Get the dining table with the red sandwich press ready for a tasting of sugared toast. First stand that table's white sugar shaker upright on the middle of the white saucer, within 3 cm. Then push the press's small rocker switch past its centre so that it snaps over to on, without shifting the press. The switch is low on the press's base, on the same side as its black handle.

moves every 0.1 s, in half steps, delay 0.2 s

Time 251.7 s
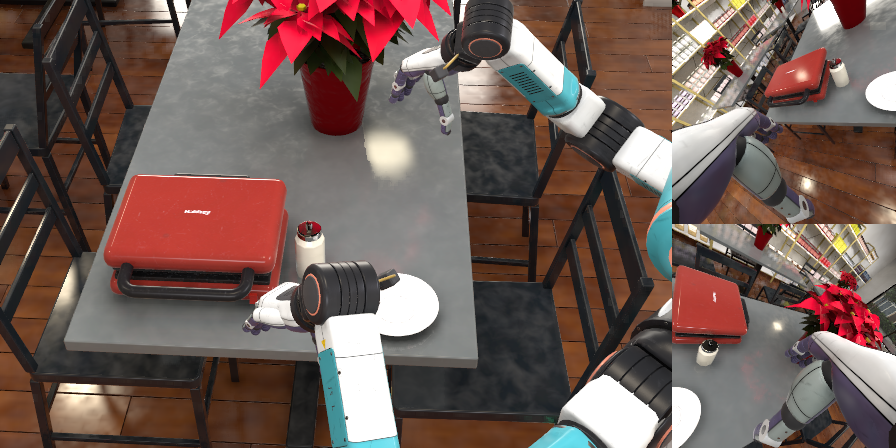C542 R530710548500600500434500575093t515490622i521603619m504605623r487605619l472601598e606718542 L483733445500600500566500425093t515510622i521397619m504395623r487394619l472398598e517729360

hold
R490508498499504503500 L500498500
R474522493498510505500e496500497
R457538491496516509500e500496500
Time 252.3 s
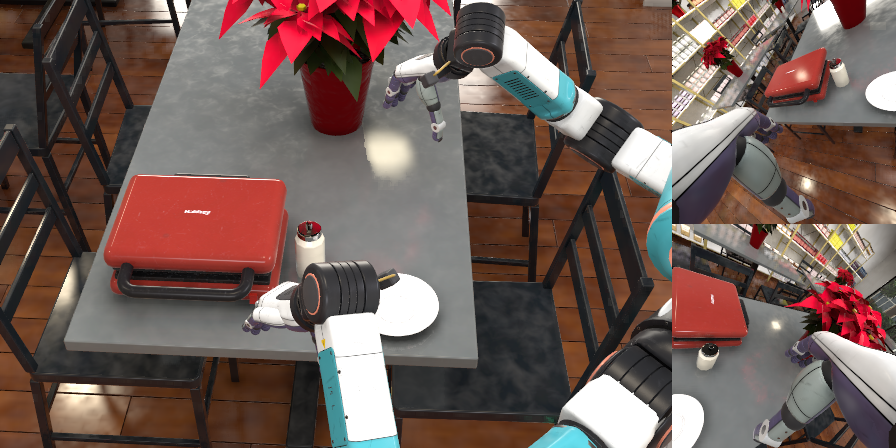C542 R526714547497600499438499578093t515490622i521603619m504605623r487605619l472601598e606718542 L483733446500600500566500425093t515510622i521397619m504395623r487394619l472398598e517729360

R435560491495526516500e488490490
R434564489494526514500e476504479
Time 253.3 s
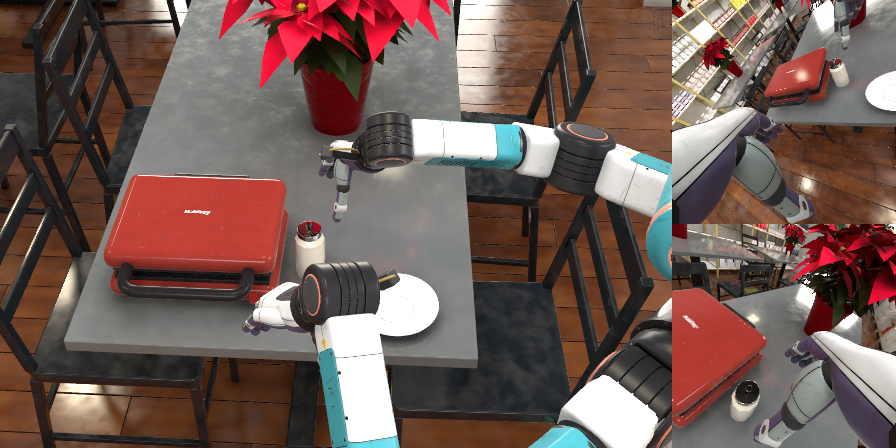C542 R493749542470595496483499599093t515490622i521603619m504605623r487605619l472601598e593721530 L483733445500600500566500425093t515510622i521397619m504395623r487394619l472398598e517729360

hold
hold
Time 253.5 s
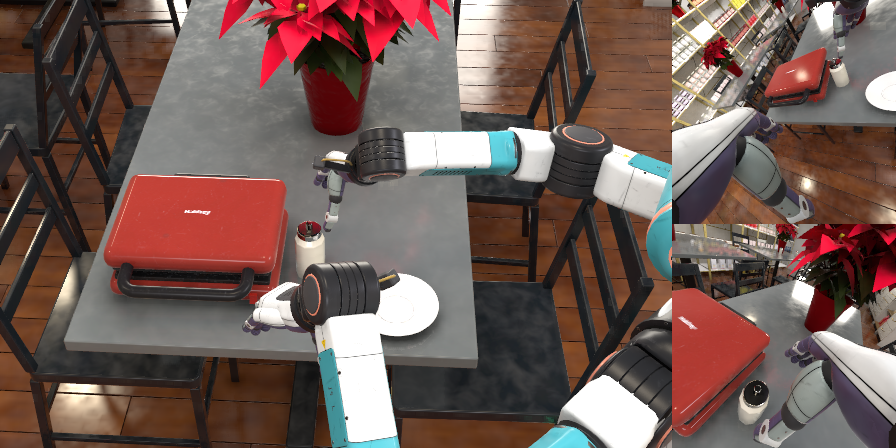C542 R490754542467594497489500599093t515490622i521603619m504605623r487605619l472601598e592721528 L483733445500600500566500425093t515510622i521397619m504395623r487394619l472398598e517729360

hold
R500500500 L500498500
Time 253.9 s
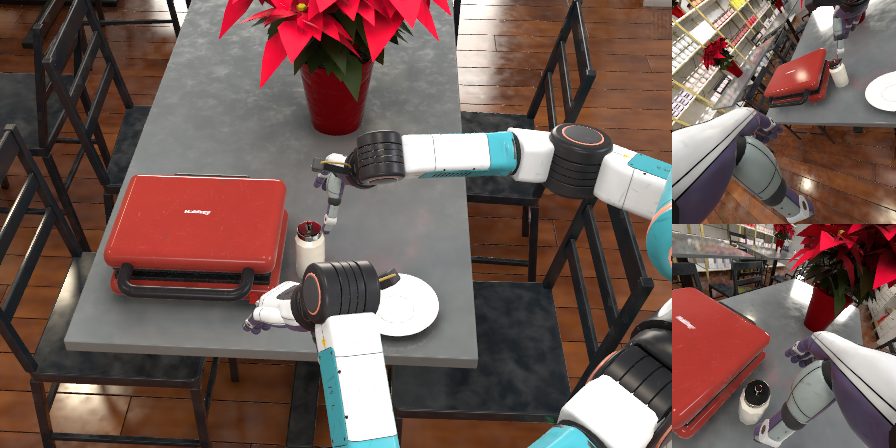C542 R491754542466594497490499599093t515490622i521603619m504605623r487605619l472601598e592720528 L483733446500600500566500425093t515510622i521397619m504395623r487394619l472398598e517729360

R495518498t500504501m500499500r500497500l500498501e497500495
R490538498t500514502i500494502m500496501r500494500l500496502e493504490
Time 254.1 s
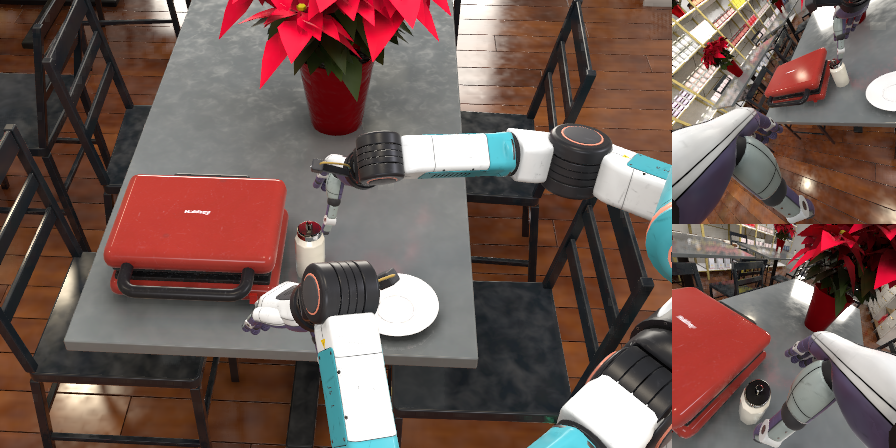C542 R490754542466594497489499599093t515490622i521603619m504605623r487605619l472601598e592721528 L483733446500600500566500425093t515510622i521397619m504395623r487394619l472398598e517729360

R483552498t500502500i500498501m500497500r500498500l500499501e491514482
R481562498t500502499i500496501m500494500r500496500l500498501
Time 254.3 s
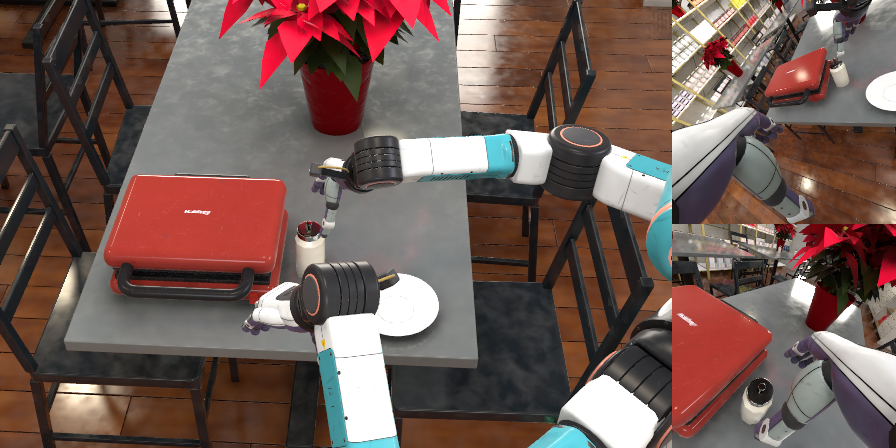C542 R490756542466594497489499599093t515492622i521602620m504604623r488603620l472600599e591721527 L483733445500600500566500425093t515510622i521397619m504395623r487394619l472398598e517729360

R481558498t500502498i500495501m500492499r500496500l500496502
R485548497t500507499i500494501m500490499r500494500l501493503
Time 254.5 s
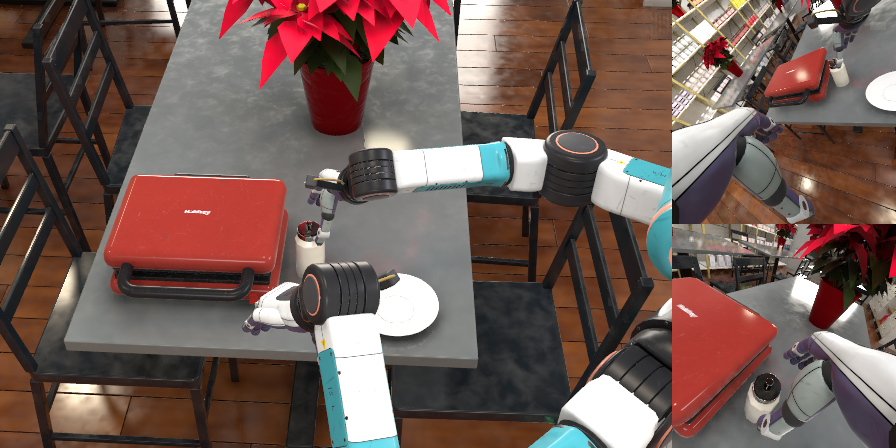C542 R487764541467594497489499599087t515498623i521599621m504601623r488600620l472599600e590722525 L483734446500600500566500425093t515510622i521397619m504395623r487394619l472398598e517729360

R489536497t500510500i500493502m500490500r500493500
R492526497t500511500i500492501m500490500r500491500l500494502
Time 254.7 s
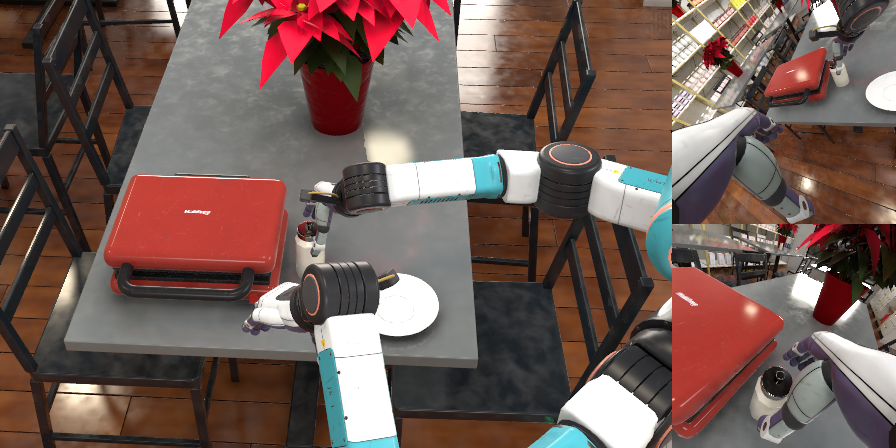C542 R485770541467594497489500599081t515500622i521595621m504596623r488597620l472596601e588725522 L483734446500600500566500425093t515510622i521397619m504395623r487394619l472398598e517729360

R496512500t500510500i500490501m500489500r500490500l500495502
Rt500507500i500489500m500489500r500489500l500496502
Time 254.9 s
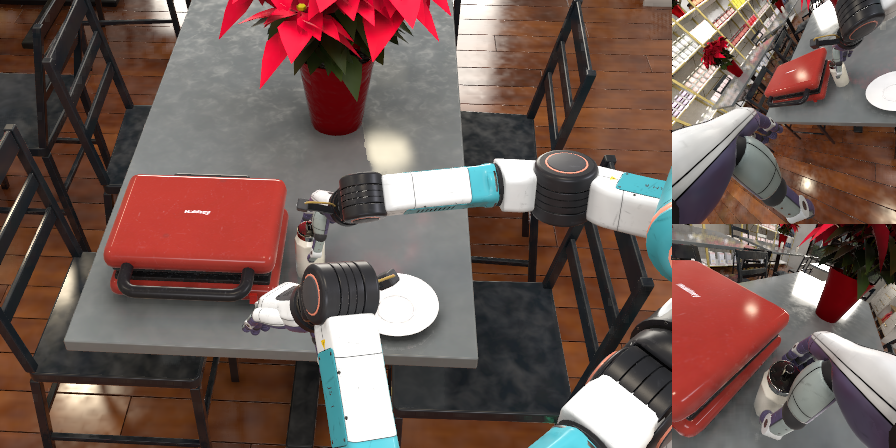C542 R484774541467594497489500599070t515506622i521591622m504589623r488593620l472592603e587728520 L483733446500600500566500425093t515510622i521397619m504395623r487394619l472398598e517729360

Ri500489500m500489500r500489500l500496502 L502498499
Rt500492500i500489500m500489500r500489500l500494502
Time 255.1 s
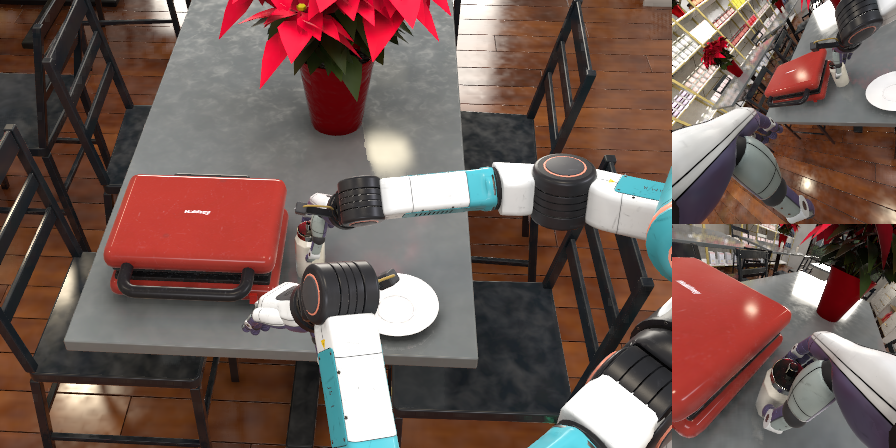C542 R483775541467594497489499599057t515511622i521584623m504582623r488586620l472589604e586728518 L483733446500600500566500425093t515510622i521397619m504395623r487394619l472398598e517729360

Rt500492500i500489500m500501500r500489500l500491502
Rt500506499i500498500m500500499r500494500l500490502
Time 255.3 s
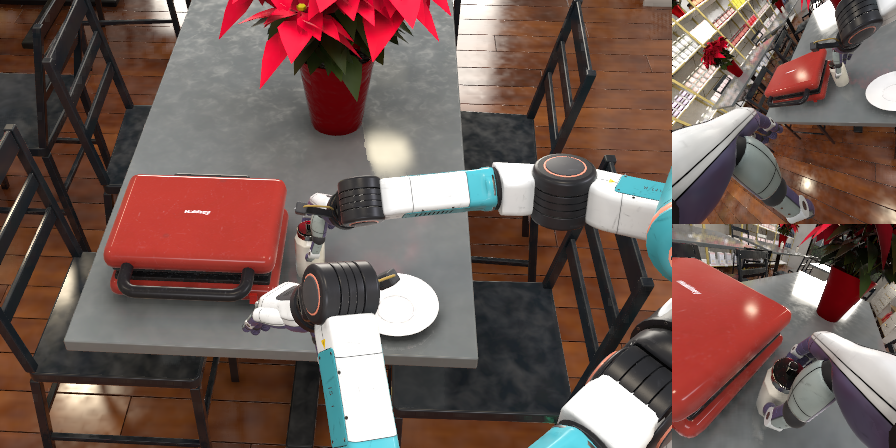C542 R483775541467594497489499599050t515512622i521577623m504577623r488579620l472586605e586728518 L483733446500600500566500425093t515510622i521397619m504395623r487394619l472398598e517729360

Rt501523497i500494499m500497499l500491501
Rt502536492i499487497m500490498
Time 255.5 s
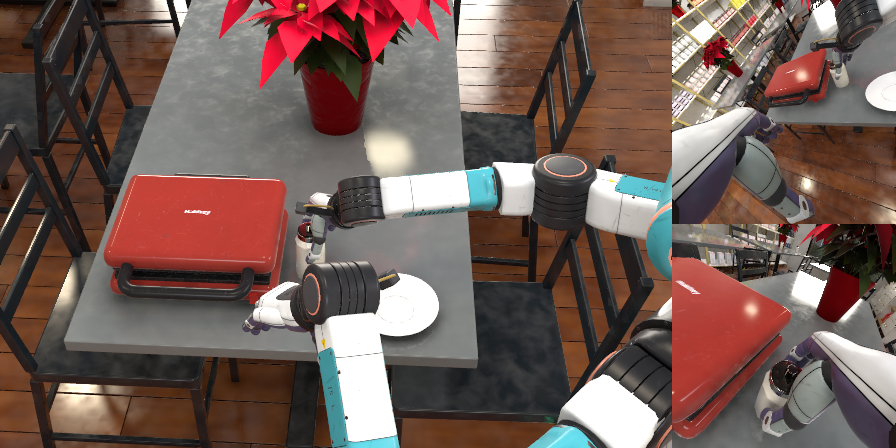C542 R483775541467594497489499599052t515506622i521571623m504575623r488572620l472580607e586728518 L483733446500600500566500425093t515510622i521397619m504395623r487394619l472398598e517729360

Rt503533491i499479495m500489497
Rt503534490i499474494m501484496r500499500l500499500
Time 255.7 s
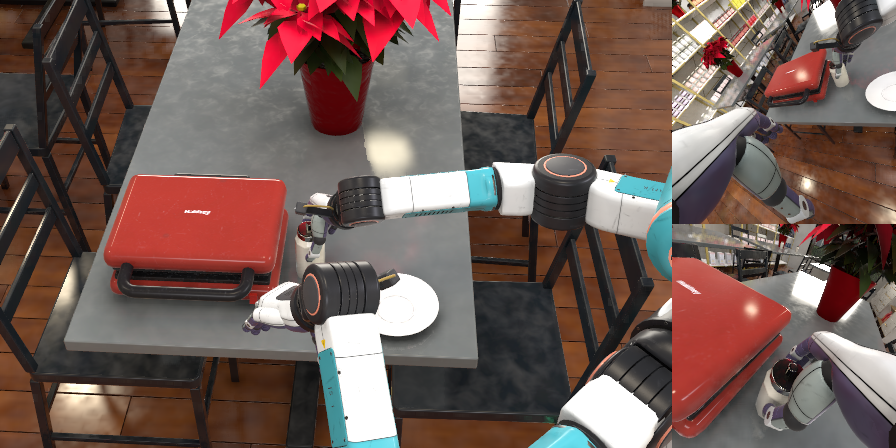C542 R483775541467594497489499599047t515513622i521575623m504576623r488571620l472574607e586728518 L483733446500600500566500425093t515510622i521397619m504395623r487394619l472398598e517729360

R503494496i499473494m501484496r500496500l500496500
R503480496t502534489i499474494
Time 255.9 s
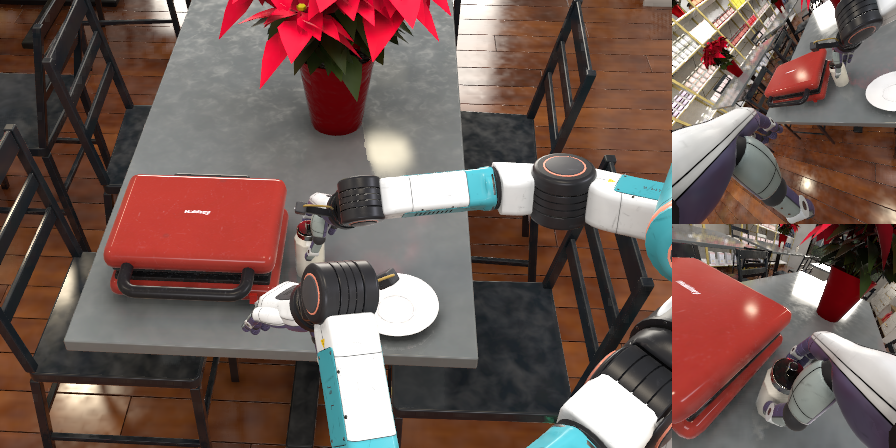C542 R483775541467594497489499599046t516514622i521575623m504576623r488571620l472573607e586728518 L483733446500600500566499425093t515510622i521397619m504395623r487394619l472398598e517729360

R507460496
R521444489
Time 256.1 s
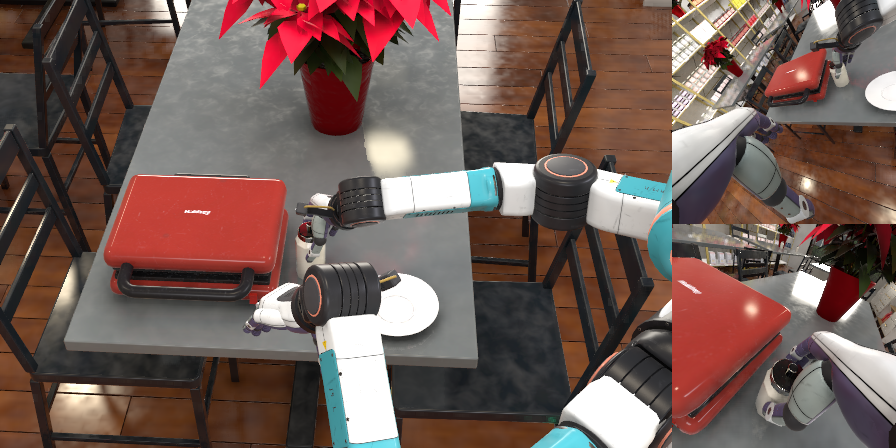C542 R484774540467594497489499599046t516513623i521574623m504575623r488568620l472571607e586728518 L483733445500600500566500425093t515510622i521397619m504395623r487394619l472398598e517729360

R538442478e528474546
R558454464e541480558
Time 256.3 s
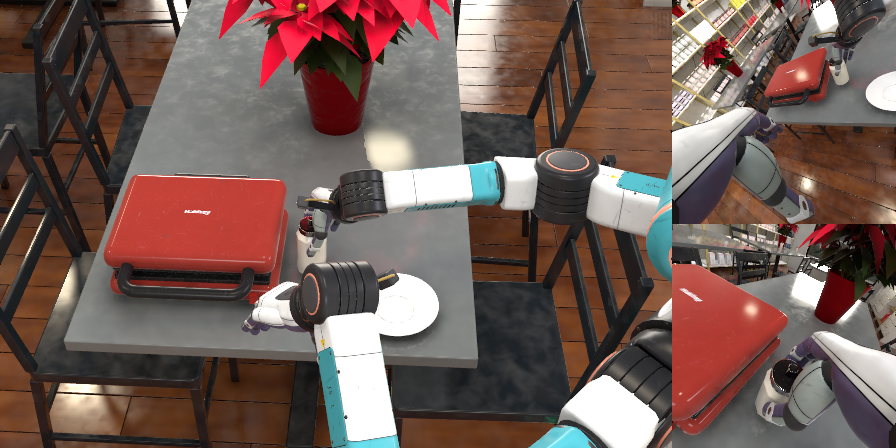C542 R485769540466594497489499599046t516513623i521574623m504574623r488567620l472569607e587727520 L483733446500600500566500425093t515510622i521397619m504395623r487394619l472398598e517728360

R572468452498500501500e546482559
R582486444e545478553
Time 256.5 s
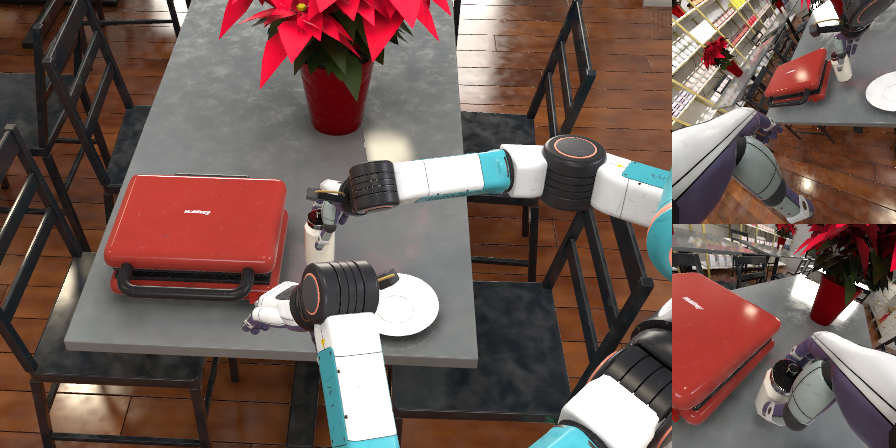C542 R490763537466594497490499599046t516513623i521574623m504575623r488567620l472569607e590724525 L483733446500600500566500425093t515510622i521397619m504395623r487394619l472398598e517728360

R585496443e541484544
R583504444e536498535
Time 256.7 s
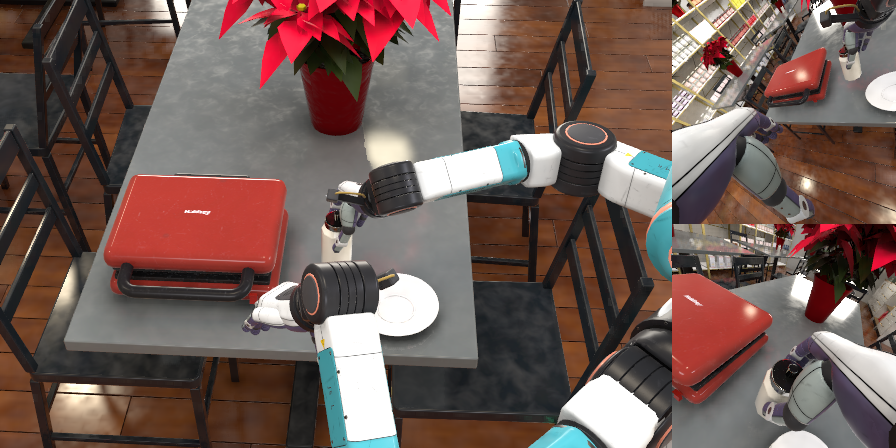C542 R498761531465594497490499599046t516513623i521574623m504574623r488567620l472569607e595722532 L483733446500600500566499425093t515510622i521397619m504395623r487394619l472398598e517729360

R579508448e530506527
R568512454e523510519
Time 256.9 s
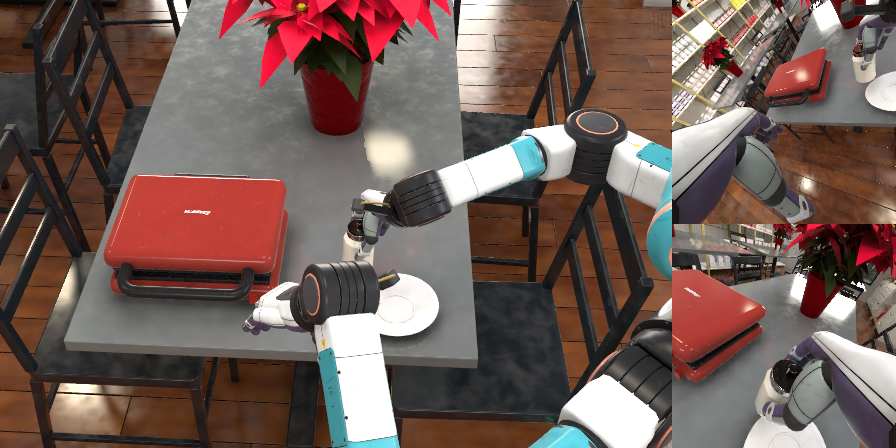C542 R507761525465594497490499599046t516513623i521574623m504574623r488567620l472569607e600720537 L483734446500600500566499425093t515510622i521397619m504395623r487394619l472398598e517729360

R553518464
R532526479
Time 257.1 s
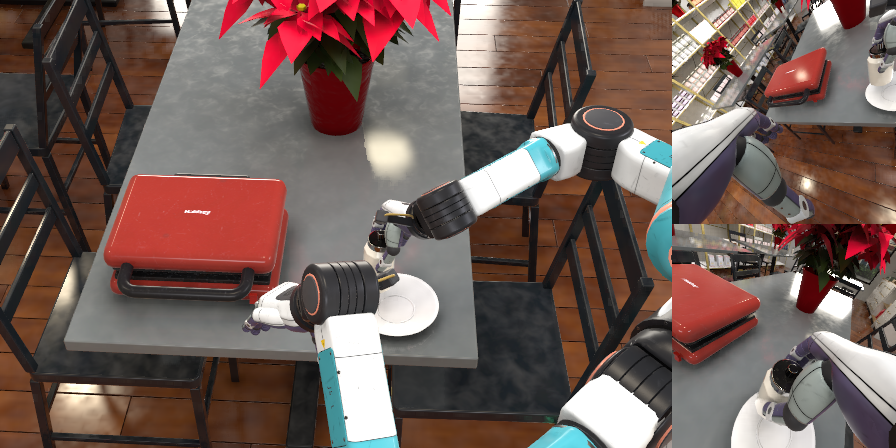C542 R516762519465594497489499599046t516513623i521574623m504574623r488567620l472569607e604721540 L483733446500600500566499425093t515510622i521397619m504395623r487394619l472398598e517729360

R513526491
R504516495
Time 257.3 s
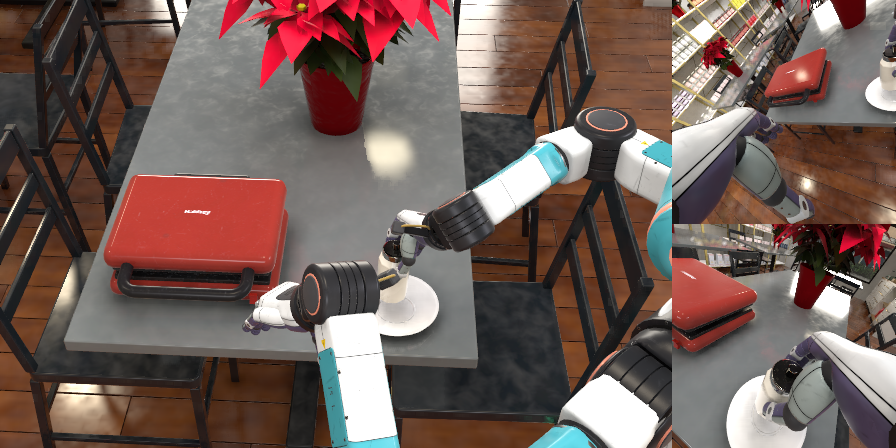C542 R521765516465594497489500599046t515513623i521574623m504574623r488567620l472569607e606723542 L483733446500600500566500425093t515510622i521397619m504395623r487394619l472398598e517729360

hold
hold
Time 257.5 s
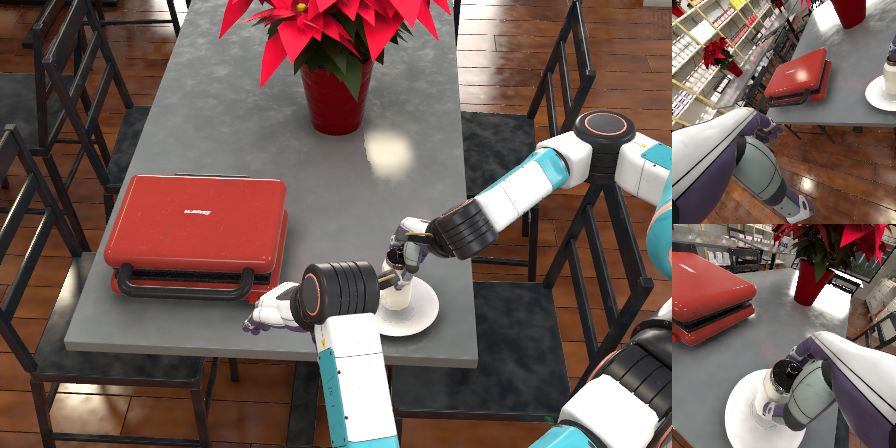C542 R521768515466594497490500599046t516513623i521574623m504574623r488567620l472569607e606725542 L483733446500600500566499425093t515510622i521397619m504395623r487394619l472398598e517729360

hold
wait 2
R502496499
